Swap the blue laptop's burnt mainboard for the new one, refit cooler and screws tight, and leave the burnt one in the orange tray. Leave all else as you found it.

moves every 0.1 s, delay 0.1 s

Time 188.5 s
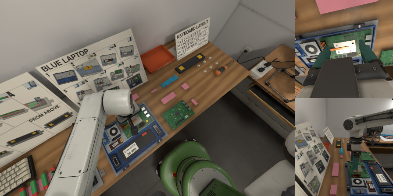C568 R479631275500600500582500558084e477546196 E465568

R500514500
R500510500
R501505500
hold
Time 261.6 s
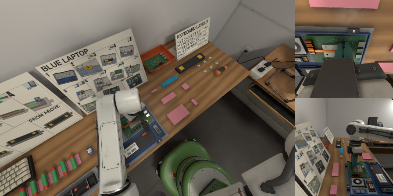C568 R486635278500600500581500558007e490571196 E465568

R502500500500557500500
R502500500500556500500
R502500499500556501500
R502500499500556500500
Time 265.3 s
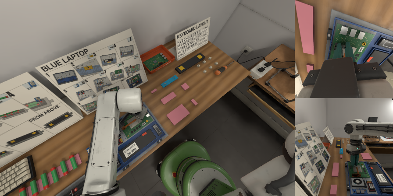C568 R487634278500600500596500472012e487568196 E465568

R498500500500446500500e523532500
R498500499500446501500
R498500499500446501500
R498499499499446500500
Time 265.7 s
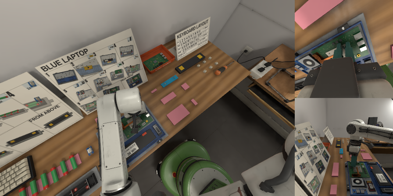C568 R486634278500600500588500547012e497580196 E465568

R499500499500450500500e513515504
R499501499500458500500e507506501
R499501499500465500500e501499499
R500502499500469500500e503503500
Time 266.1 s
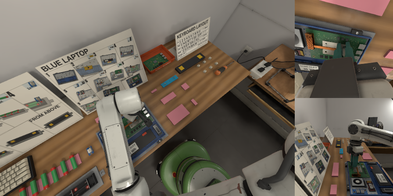C568 R485635278500600500543500590012e501585197 E465568

R500502499500477500500
R500500499500488500500
R500499500
hold
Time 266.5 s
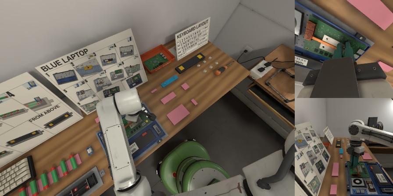C568 R485635277500600500523500597012e503587197 E465568

hold
R500500500500501500488
hold
R500500500500500500500
hold
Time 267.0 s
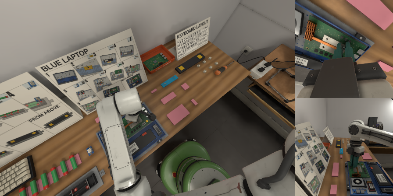C568 R485635278500600500524500597009e502587197 E465568

hold
hold
R500500500500511500500
R501500501500530500500
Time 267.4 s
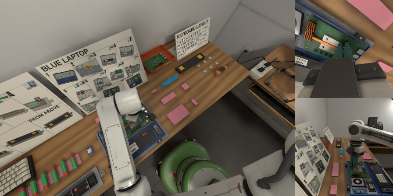C568 R485635278500600500529500596007e502586197 E465568

R501500501500544500500
R501500501500549500500
R502500501499550500500
R502500501499551500500
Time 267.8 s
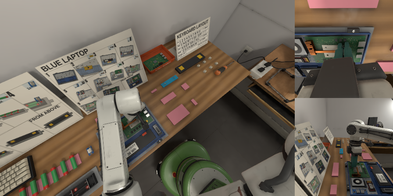C568 R486635278500600500581500558007e493576196 E465568

R502500500500551500500
R502500500500550500500
R502500499500550500500
R502500499500551500500
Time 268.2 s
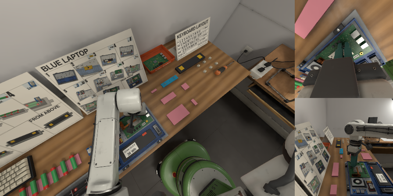C568 R487635278500600500599500490007e485565196 E465568

R502500499500551501500
R502500499499550501500
R502500498499550500500
R501500498500551500500
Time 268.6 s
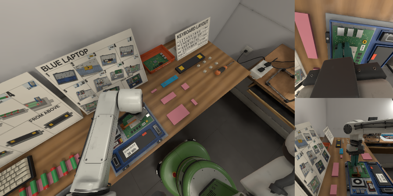C568 R487635278500600500568500427007e478554199 E465568

R501500498500551500500
R501500498500551500500
R501500498500551500500e488474511
R500500498500551500500
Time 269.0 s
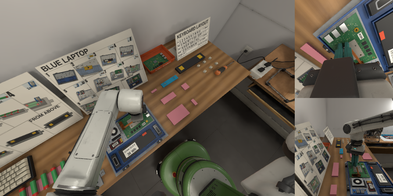C568 R488635277500600500502500400007e473544202 E465568

R499500498500551500500e496489503
R499500498500551500500e498493500
R499500498500540500500e500498499
R500500499500521500500
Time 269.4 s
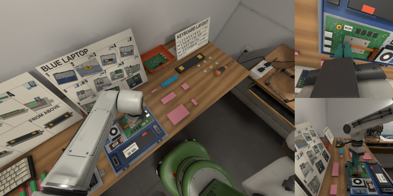C568 R487635277500600500439500421007e472539204 E465568

R500500500500506500500
R500500500
hold
R500500500500500500515
R500500500500500500506
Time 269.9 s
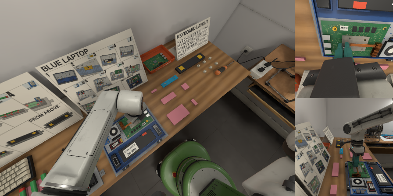C568 R487635276500600500435500424007e472540204 E465568

hold
hold
R499499499
R498493498
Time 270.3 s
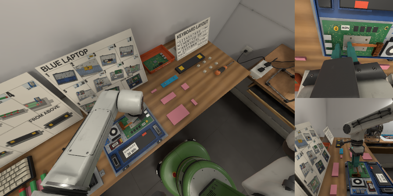C568 R487635277500600500435500424013e472540204 E465568

R501486500500497500500e503500494
R503479503500485500500e504503492
R507476509500472500500e502506497
R513482517500462500500e499514510
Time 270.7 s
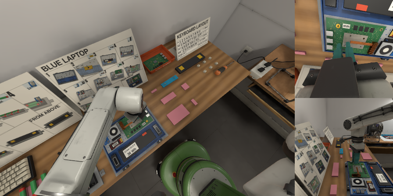C568 R488627278500600500451500413013e473540202 E465568

R519491524500458500500e498525520
R522498528500457500500
R522499529500457500500
R522500529500457500500
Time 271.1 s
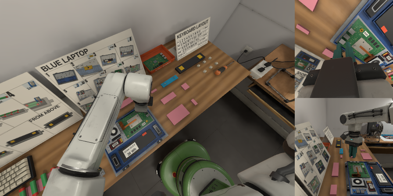C568 R497625289500600501510500400013e472552211 E465568

R522500528499457500500
R522500528499457500500
R522500528500457500500
R521500528500457501500
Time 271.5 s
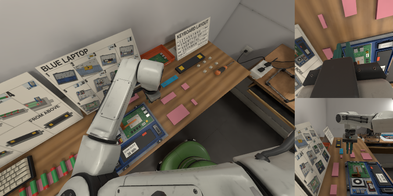C568 R506625300500600500565500424013e474565224 E465568

R521500528500457500500
R522500529500457500500e511525534
R522500528500457500500e504509538
R522500528500457501500e501502539
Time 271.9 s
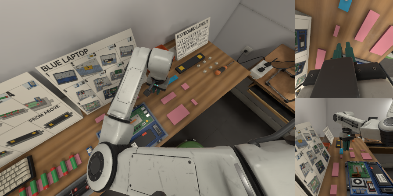C568 R515625312500600500597500476013e478574238 E465568

R522500528501457501500e503502538
R522500528501457500500e504501537
R521501528500458500500e508504535
R519504526500465500500e513510530
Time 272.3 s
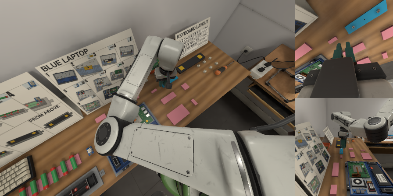C568 R523625324500600500593500536013e480575254 E465568

R518508522501473500500e516515523
R512512515501485500500
R507515509
R503514504
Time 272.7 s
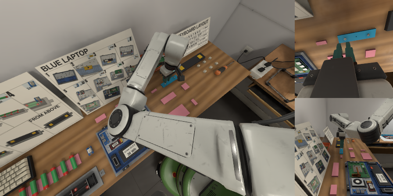C568 R529630331500600500582500558013e485580261 E465568

R501510501
R500505500
hold
hold
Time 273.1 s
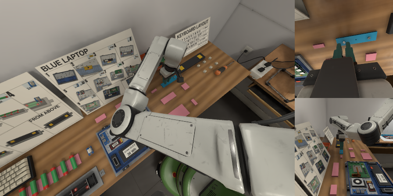C568 R529633331500600500582500557013e486581261 E465568

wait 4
R500505500
R500510500
R500513499
R500512499
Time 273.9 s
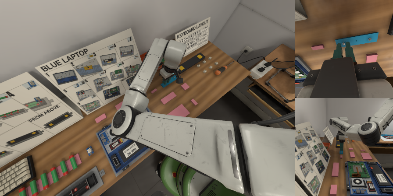C568 R529636331500600500582500557013e487583260 E465568

R500510500
R500506500
R500503500
hold
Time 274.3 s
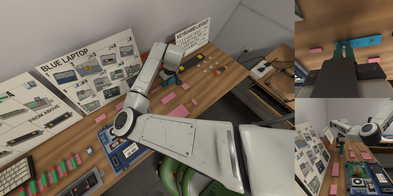C568 R529639331500600500582500557013e488584259 E465568

hold
hold
R500499500500500500487
hold
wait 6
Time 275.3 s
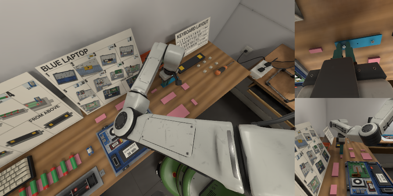C568 R529639331500600500582500557008e488584259 E465568

hold
hold
R501499499
R501496499
R501492499
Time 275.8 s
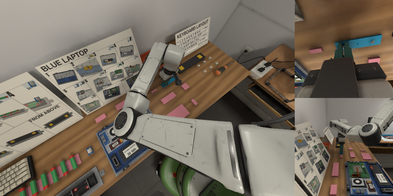C568 R529639331499600500582500557008e487584259 E465568

R501487499499499499500
R500480500500494500500e496493504
R499470500500486500500e490485508
R495465494500477500500e482475504
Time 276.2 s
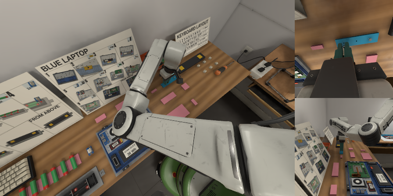C568 R529633331500600500578500562008e485580261 E465568

R487467483500471500500e475468492
R478477470500468500500e477475471
R471489460500467499500e485490452
R468498456500466499500e488491442
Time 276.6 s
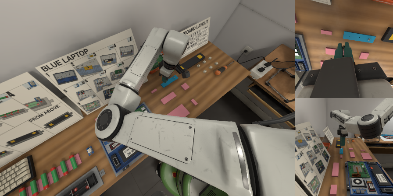C568 R522621322499600501547500588008e477571250 E465568

R467501454499466500500e493492439
R466501453499467500500e502497437
R466501453499467500500e510504435
R466501454500467500500e516504437
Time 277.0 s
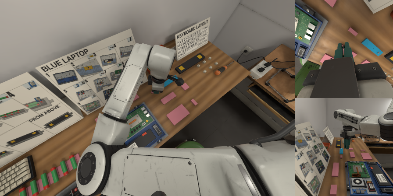C568 R509621303500600500500500600008e477570224 E465568

R466501454500467500500e520502439
R467500454499467500500e522500443
R467500455499468500500e525500449
R469501458499470500500e526500455
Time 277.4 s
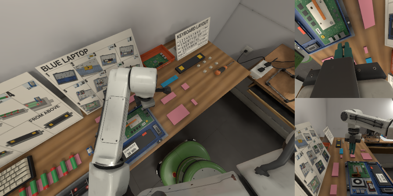C568 R495621284500600500454500589008e486571200 E465568

R471501462500472500500e526500462
R475503467500478500500e522499470
R479506472500486500500
R484510478499493500500
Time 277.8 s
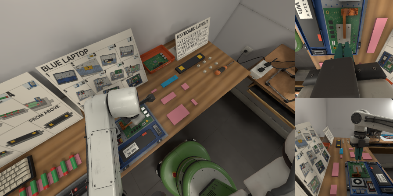C568 R483623269500600500426500567008e496570186 E465568

R490514485
R494515492500499501500
R498513497
R499508499
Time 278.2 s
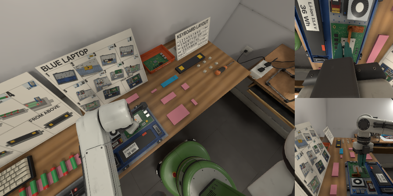C568 R479628264500600500423500564008e500572183 E465568

R500503500
hold
hold
hold
R500504500
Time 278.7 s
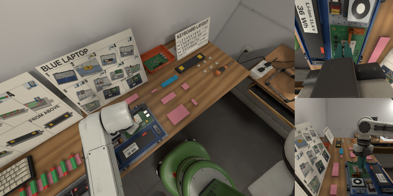C568 R479630264500600500423500564008e500572183 E465568

R500507500
R500509500
R500509501
R500507501
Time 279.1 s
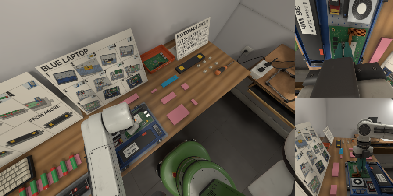C568 R479633264500600500423500564008e501573184 E465568

R500505500
hold
hold
hold
R500500500500523500500e489485498
